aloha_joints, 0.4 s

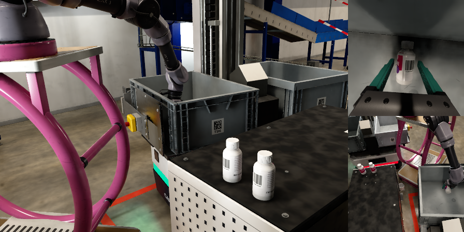R joints -56 95 16 50 -31 54 20, 493 491 588, -17 -11 -98, -55 83 0, 66. Camera 755 -798 1073, -17 93 -31, 98 17 -5
[-0.971, 1.663, 0.285, 0.876, -0.539, 0.945, 0.357, 0.83]

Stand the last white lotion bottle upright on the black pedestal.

[-0.969, 1.663, 0.284, 0.882, -0.538, 0.935, 0.360, 0.83]
